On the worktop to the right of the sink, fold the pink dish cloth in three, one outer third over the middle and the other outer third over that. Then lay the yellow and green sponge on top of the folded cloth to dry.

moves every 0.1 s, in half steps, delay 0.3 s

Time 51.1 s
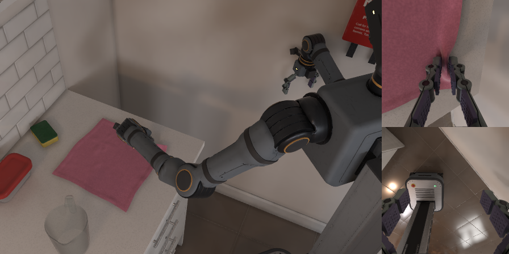C550 R621796555500600500592500538106e652753481 L479815491525584548538446575012e517744406

L497498489521498491500
L498494491516500494500
hold
L501494496
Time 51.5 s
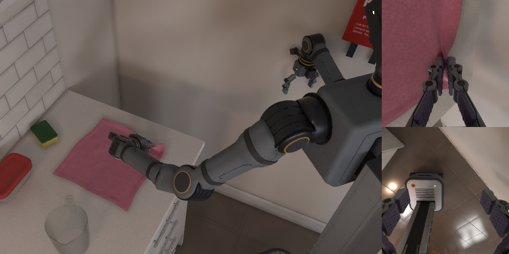C550 R621796555500600500592500538106e652753481 L477815489532570564532429563005e516743403

hold
hold
hold
hold
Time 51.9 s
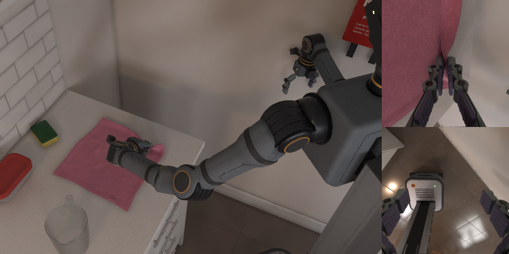C550 R621796555500600500592500538106e652753481 L477815488533567567530426560005e516742403

hold
L504498499
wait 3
L496496491
L486494482
L474490473
L464484466
L453480459498500499500
L442478452496500501500
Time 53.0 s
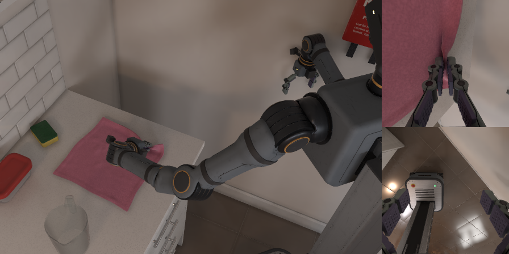C550 R621796555500600500592500538106e652753481 L476815487533567567530426560005e515742403

L441478443493500504500
L444480436488500507500
L459488427485500509500
L478496420483500508500
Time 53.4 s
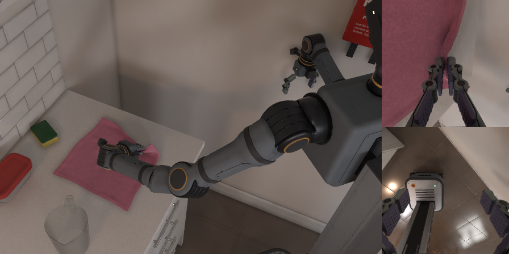C550 R621796555500600500592500538106e652753481 L468812481533568566530426561005e511738404

L497504418483500508500
L514508423483500510500
L526510434483500508500
L531510446486500507500
